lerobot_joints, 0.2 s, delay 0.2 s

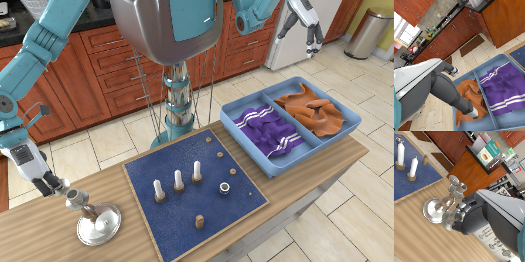R joints -26 37 48 85 65 -61 -36, 245 -635 182, -1 0 -100, 99 -15 -1, 19, tips 14 29 124, 24 64 125, 5 63 124. L joints 30 1 -21 123 -3 -114 20, 448 126 372, 0 0 -100, -100 0 0, 96, tips 15 12 123, 21 -106 124, 4 -106 125. Torso joints 480. Base. Camera 702 -559 713, -46 46 -75, 69 72 2
{"right_j1.pos": -26.1, "right_j2.pos": 37.2, "right_j3.pos": 48.2, "right_j4.pos": 85.5, "right_j5.pos": 65.1, "right_j6.pos": -61.3, "right_j7.pos": -36.3, "right_grip.pos": 20, "right_thumb_x.pos": 14.1, "right_thumb_y.pos": 29.2, "right_thumb_z.pos": 123.8, "right_index_x.pos": 24.3, "right_index_y.pos": 64.2, "right_index_z.pos": 124.8, "right_middle_x.pos": 5.0, "right_middle_y.pos": 62.6, "right_middle_z.pos": 124.2, "left_j1.pos": 29.9, "left_j2.pos": 0.9, "left_j3.pos": -21.4, "left_j4.pos": 122.5, "left_j5.pos": -2.6, "left_j6.pos": -113.9, "left_j7.pos": 20.3, "left_grip.pos": 100, "left_thumb_x.pos": 15.1, "left_thumb_y.pos": 12.0, "left_thumb_z.pos": 123.1, "left_index_x.pos": 21.2, "left_index_y.pos": -105.7, "left_index_z.pos": 124.2, "left_middle_x.pos": 4.1, "left_middle_y.pos": -106.2, "left_middle_z.pos": 125.3, "t1.pos": 480.2, "forward.pos": 0.0, "left.pos": 0.0, "turn_left.pos": 0.0}

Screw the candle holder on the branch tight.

{"right_j1.pos": -14.0, "right_j2.pos": 21.2, "right_j3.pos": 47.4, "right_j4.pos": 101.8, "right_j5.pos": 12.2, "right_j6.pos": -70.8, "right_j7.pos": 23.6, "right_grip.pos": 5, "right_thumb_x.pos": 19.2, "right_thumb_y.pos": 55.3, "right_thumb_z.pos": 113.7, "right_index_x.pos": 21.3, "right_index_y.pos": 50.2, "right_index_z.pos": 119.8, "right_middle_x.pos": 6.0, "right_middle_y.pos": 51.6, "right_middle_z.pos": 119.2, "left_j1.pos": 29.9, "left_j2.pos": 0.9, "left_j3.pos": -21.4, "left_j4.pos": 122.4, "left_j5.pos": -2.5, "left_j6.pos": -113.9, "left_j7.pos": 20.2, "left_grip.pos": 100, "left_thumb_x.pos": 15.1, "left_thumb_y.pos": 12.0, "left_thumb_z.pos": 123.1, "left_index_x.pos": 21.2, "left_index_y.pos": -105.7, "left_index_z.pos": 124.2, "left_middle_x.pos": 4.1, "left_middle_y.pos": -106.2, "left_middle_z.pos": 125.3, "t1.pos": 480.2, "forward.pos": 0.0, "left.pos": 0.1, "turn_left.pos": 0.0}
